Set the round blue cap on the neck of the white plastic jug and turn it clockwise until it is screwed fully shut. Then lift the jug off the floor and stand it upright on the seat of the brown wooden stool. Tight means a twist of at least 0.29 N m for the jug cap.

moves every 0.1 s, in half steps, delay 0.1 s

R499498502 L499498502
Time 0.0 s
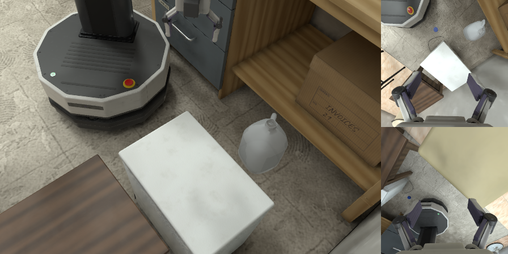C556 R336640362500600500401500513096e345557435 L508641410500600500599500487096e544547469

L493510505500494500500
L484528509498486499500
L474550515501476498500
L466566518503470499500
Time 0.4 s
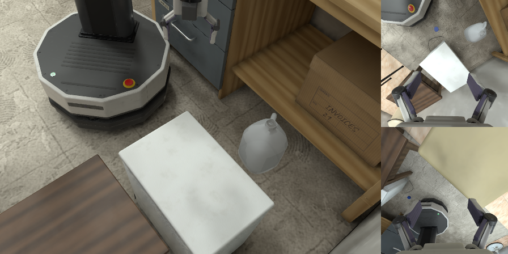C556 R336640362500600500401500513096e345557435 L506644411500600500600500493096e543547467

L460576520508464502500
L458578519510464503500
L459576521512464502500
L463572523515466501500
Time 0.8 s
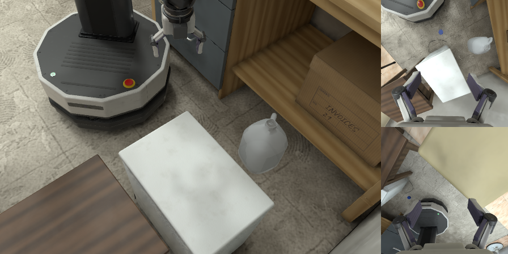C556 R336640362500600500401500513096e345557435 L499659414500600506599500516096e534546454

L466570525517466502500
L472568523520464501500
L473568524521464500500
L473568524519466499500
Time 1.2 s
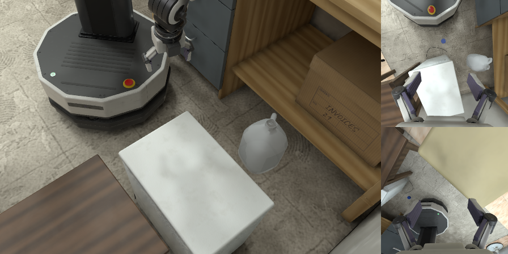C556 R336640362500600500401500513096e345557435 L493673419497598518592496539096e522550438

L475572530517466498500
L475580534514464499500
L478588538513464500500
L478590541509464500500
